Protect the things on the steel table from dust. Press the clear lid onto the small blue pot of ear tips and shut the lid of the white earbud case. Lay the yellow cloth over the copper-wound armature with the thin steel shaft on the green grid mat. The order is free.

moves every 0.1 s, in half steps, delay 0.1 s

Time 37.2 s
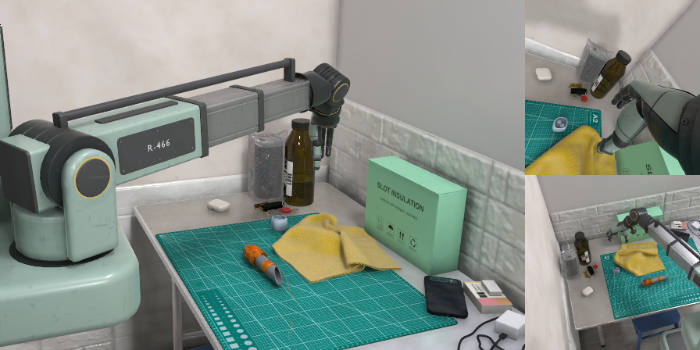C519 R536618633500600500507500600080t515499624i521594625m504594626r487594621e521568586

done
